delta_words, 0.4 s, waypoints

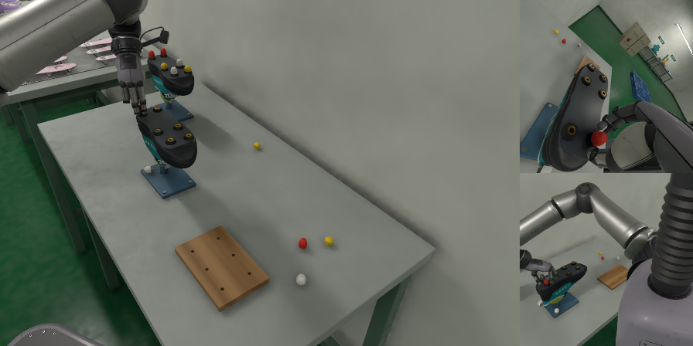R -262 431 810, -1 100 0, 21 1 -98, 25, tips 12 20 105, 20 58 105, 5 58 105, -8 34 55. Base. Camera 619, 1 61 80, 100 -2 0

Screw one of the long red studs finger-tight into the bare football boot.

R right 1 up 1 near 1 ccw 61 open 1t500500500i500499500m499501500r500500499 B500500500
